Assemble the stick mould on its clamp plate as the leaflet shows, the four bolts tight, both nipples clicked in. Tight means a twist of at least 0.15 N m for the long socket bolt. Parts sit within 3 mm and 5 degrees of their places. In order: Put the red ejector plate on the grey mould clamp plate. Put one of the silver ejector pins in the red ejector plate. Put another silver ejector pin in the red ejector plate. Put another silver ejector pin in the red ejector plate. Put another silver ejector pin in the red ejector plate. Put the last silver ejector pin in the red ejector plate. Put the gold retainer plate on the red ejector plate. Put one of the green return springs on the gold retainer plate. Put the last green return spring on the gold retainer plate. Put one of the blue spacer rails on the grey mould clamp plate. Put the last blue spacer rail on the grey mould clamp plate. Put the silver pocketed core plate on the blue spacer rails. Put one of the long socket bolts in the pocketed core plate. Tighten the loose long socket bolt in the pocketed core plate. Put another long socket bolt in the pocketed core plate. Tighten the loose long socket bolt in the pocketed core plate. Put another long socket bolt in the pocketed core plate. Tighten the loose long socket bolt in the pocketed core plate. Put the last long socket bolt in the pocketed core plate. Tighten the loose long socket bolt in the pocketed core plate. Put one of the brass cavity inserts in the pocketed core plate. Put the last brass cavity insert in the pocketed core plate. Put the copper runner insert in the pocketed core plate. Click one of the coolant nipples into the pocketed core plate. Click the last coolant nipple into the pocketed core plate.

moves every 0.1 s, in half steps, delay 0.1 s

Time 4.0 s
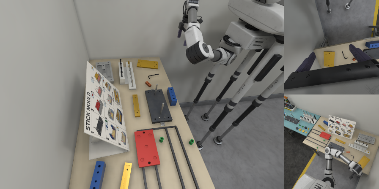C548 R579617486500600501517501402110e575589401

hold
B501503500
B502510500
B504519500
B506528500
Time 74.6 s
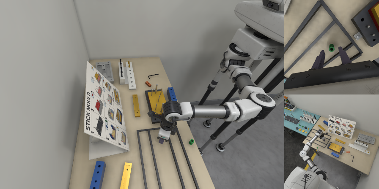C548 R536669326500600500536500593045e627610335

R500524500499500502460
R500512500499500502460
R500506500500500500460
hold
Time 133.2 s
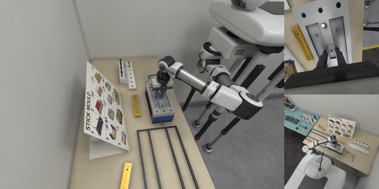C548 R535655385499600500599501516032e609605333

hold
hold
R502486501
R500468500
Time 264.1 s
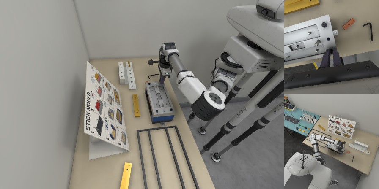C548 R541651412500600499508501600011e566603327

R498506501499628502500e496518501
R498506501499628502500e498510499
R498506501499628502500
R498506501500628500500e500502500
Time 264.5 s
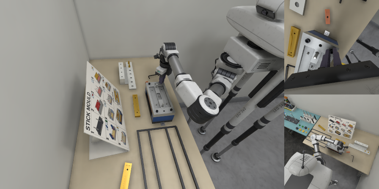C548 R541651413499600499582501558011e565607327

R498506501500628500500
R498506501499628502500e498512499
R498506501499628502500e503500497
R498508501499628502500
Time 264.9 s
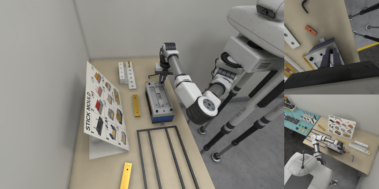C548 R541651413499600500597501474011e565608327

R498508501499628502500e502500499
R498508501500628500500e503498497
R498508501500628500500
R498508499500628500500e502500499
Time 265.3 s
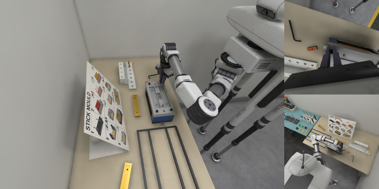C548 R542651413499600501542501409011e565607326

R498508499500628500500e500506500
R498508499500628500500e501506498
R496506501500628500500e501500498
R496506501500622500514
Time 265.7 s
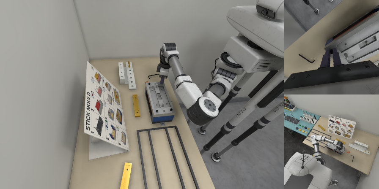C548 R542651413500600501458501409011e565608326

R498506501500586500510
R498506501500546500500
hold
hold
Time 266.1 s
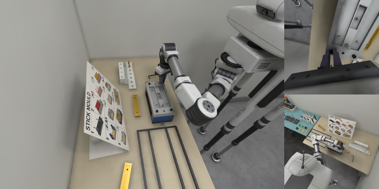C548 R542652412501600501419501442024e565610327

hold
hold
hold
hold
R500500500500452500500
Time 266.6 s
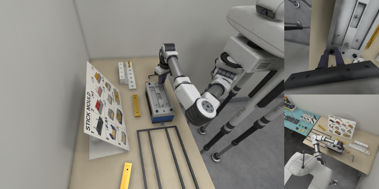C548 R542652412501600501418501442021e565610326

R500500500499404502500
R500500500499376502500
R500500500500376500500e515452498
R498500499502374499500
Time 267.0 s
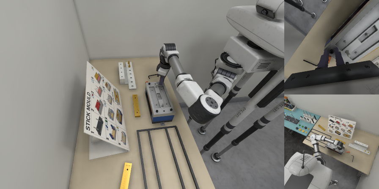C548 R542652413499600500478500402021e567602326

R498498499502374501500
R499498502500374500500
R499500502500376500500
R499500502502376499500
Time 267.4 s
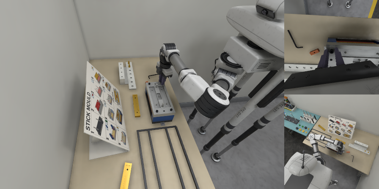C548 R541652413499600500560501420021e570592327

R501500498502374501500e510482501
R501500498500374500500e504490501
R499500502500374500500e496506499
R499500502502374501500e502496501
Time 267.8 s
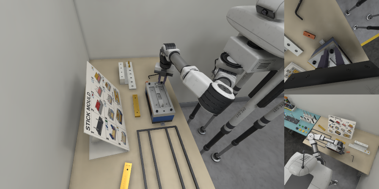C548 R541652413499600500600501494021e571589327

R500500500502374501500e499510498
R501500498501374498500
R500500500501376498500e500500500
R500498500500376500500e503490503
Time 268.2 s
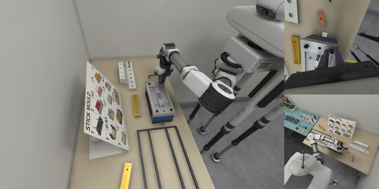C548 R541652413500600500569500573021e571588327

R499498502500374500500e496508499
R500500500500374500500e500500500
R500500500500374500500e497512497
R500500500500374500500e504490501
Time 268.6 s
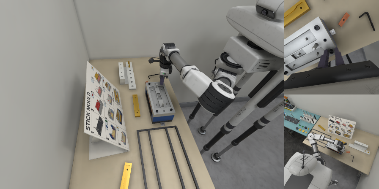C548 R541652412500600500489500599021e571589327

R499500502500374500500e498500499
R498500499500374500500e501492502
R498500499500382500479e497510497
R498500499500416500500e497512497
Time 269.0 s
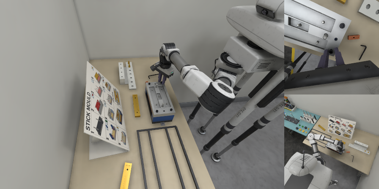C548 R541652412500600500418500557021e571589327

R500500500500458500500
R500500500500486500500
hold
hold
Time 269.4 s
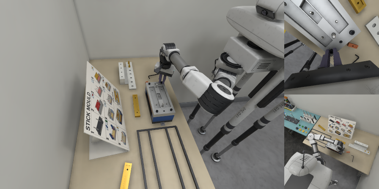C548 R542652412501600500408501540011e571590327

hold
hold
R498500501501548502500
R497500503499598502500
R498500501500626500500
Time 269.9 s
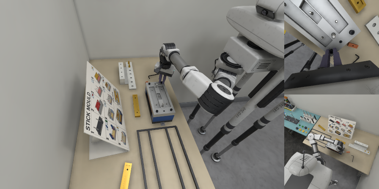C548 R542652412500600500418500557011e570593327

R498500501500628500500e481556495
R498498501502626501500
R498498501502628501500
R498500501502628501500
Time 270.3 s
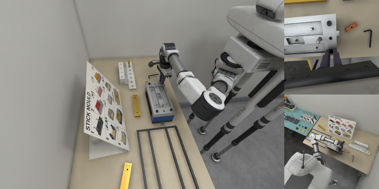C548 R541652412500600499490501599011e566603326

R498500501501628502500
R498500501501628502500e497510503
R495500503500628500500
R497500503500628500500e502488499
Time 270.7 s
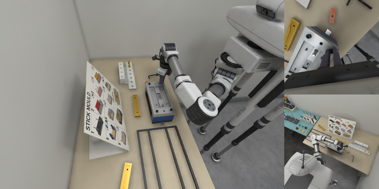C548 R541652413500600500570501571011e565607327

R498500501499626502500e502494499
R496500501501626502500
R496498501502628501500e502498499
R496498501500628500500
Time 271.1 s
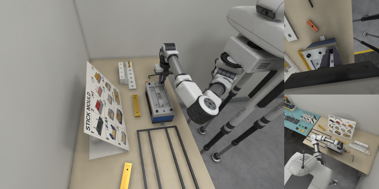C548 R541652413499600500600501493011e565607326

R496498501499628502500e502490499
R496498501499628502500e501498498
R496498501501628502500
R496498501501628502500e502498499
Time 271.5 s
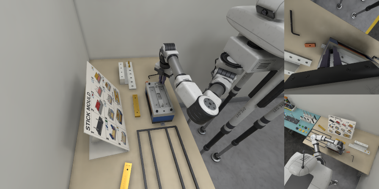C548 R542652413500600500559500419011e565607326

R496500501501628502500
R496500501499628502500e502492499
R496500501499628502500e502492501
R496500501499626502500
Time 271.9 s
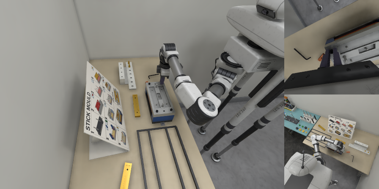C548 R542652413500600501476501403011e565607326

R496500501499620502514
R496500501500586500510
R496500501502546501500
hold
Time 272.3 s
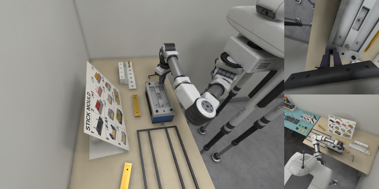C548 R542652412501600500420501440011e564611327

hold
hold
hold
hold
hold
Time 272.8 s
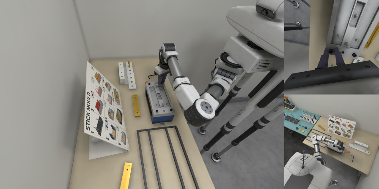C548 R541652413500600501418501443021e564611327

R500500500500452500500
R500498500500404500500
R500498500500376500500
R500498500500376500500
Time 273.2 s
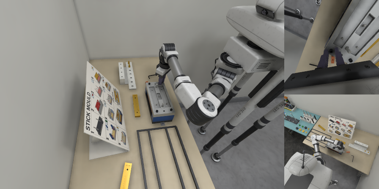C548 R541652413500600501457501410021e566606326

R500500500500374500500
R500500500500374500500
R502500501502374499500
R502500501502374499500
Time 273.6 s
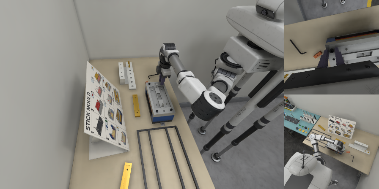C548 R541652413499600501541501409021e568597326

R500500500500374500500
R500500500500374500500
R500500500500374500500e508480502
R500500500502374501500e504494499
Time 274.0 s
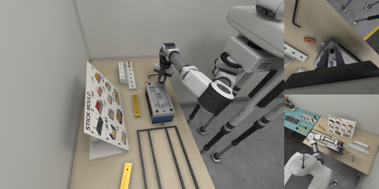C548 R541652413499600500596501473021e571589327

R500500500502376501500e499508498
R500500500502374501500e502498499
R500500500501374498500e498504499
R500500500501374498500e500498500
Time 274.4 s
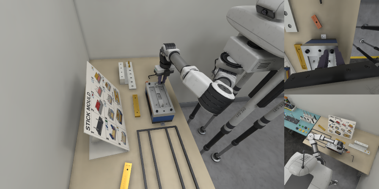C548 R541652413499600500583501556021e571589327

R500500500500374500500e498506499
R500500500500374500500e502496501
R500500500500374500500e498504499
R498500499500374500500
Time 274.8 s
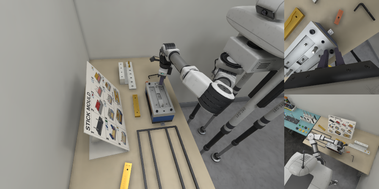C548 R541652412500600500511500599021e571589327

R500500500500376500500e500500500
R500500500500374500500e502494501
R500500500502374501500e499512496
R500500500500380500479e502494501
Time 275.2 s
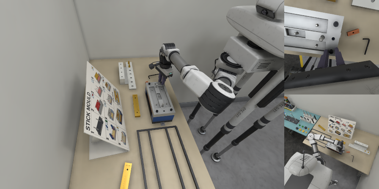C548 R541652412500600500431500573021e571588327

R500500500500416500500
R500500500500458500500
R500500500500486500500
hold
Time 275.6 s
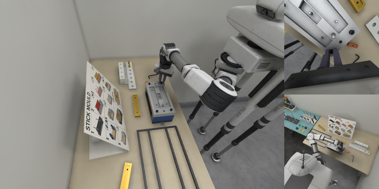C548 R542652412500600500409500541012e572587328

hold
hold
hold
R498500501500550500500
R498500501500598500500
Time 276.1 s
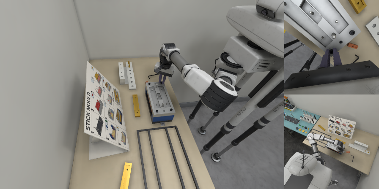C548 R542652412500600500413501549011e571588328

R498500501502626501500e482558491
R498500501502626501500
R498500501501628502500
R498500501499628502500
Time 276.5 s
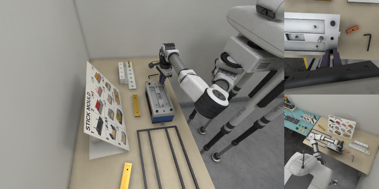C548 R541652412500600500480501598011e568598326

R498500501499628502500e484552498
R498500501500628500500
R498500501500628500500
R498500501500628500500e496512501
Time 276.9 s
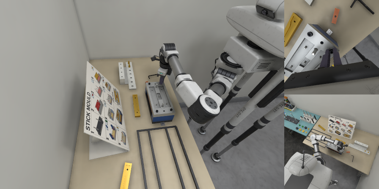C548 R541652413500600499562501578011e565607327

R498500499502626501500e502504499
R498500499502626501500e502504499
R496500499500628500500e503496497
R496500499499628502500
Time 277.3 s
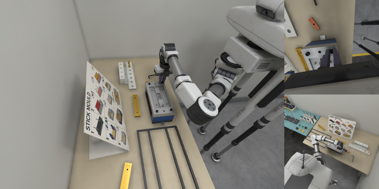C548 R541652413500600500600500503011e565607326

R496500501499628502500e500496500
R496500501499628502500e500496500
R496500501499626502500
R496500499499626502500e502496499
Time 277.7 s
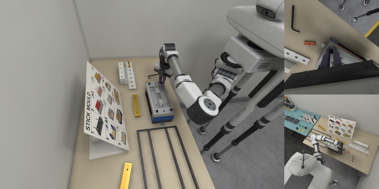C548 R542652413500600500567500426011e565608326

R494500500499628502500
R494500500499628502500e503492497
R494500500501628502500e502498501
R494500500501626502500
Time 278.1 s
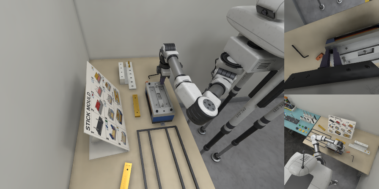C548 R542652413500600501487501401011e565607326

R496500501499626502500
R496500501499620502515
R496500501501586502510
R495498503501546502500
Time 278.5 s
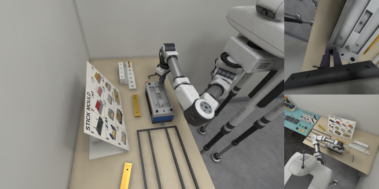C548 R542652412501600500422501438011e564613327

hold
hold
hold
R501500498
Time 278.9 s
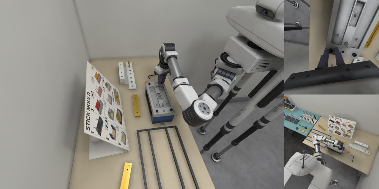C548 R541652413500600501418500443021e563613327

hold
hold
hold
R500500500500452500500
R500500500501404498500
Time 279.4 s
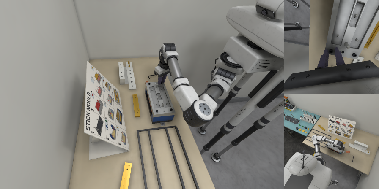C548 R541652413500600501418500442021e564613327

R500500500501376498500
R500500500500376500500
R500500500500374500500
R500500500500374500500
